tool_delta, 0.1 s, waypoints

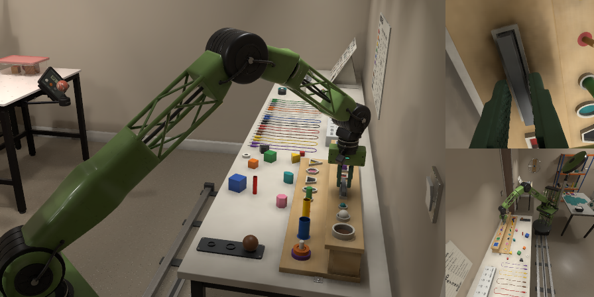R 387 700 1359, 0 100 0, -97 0 23, 21. Base. Camera 826, 0 38 92, 100 0 0

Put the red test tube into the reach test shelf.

R493512480500500500505 B500500500
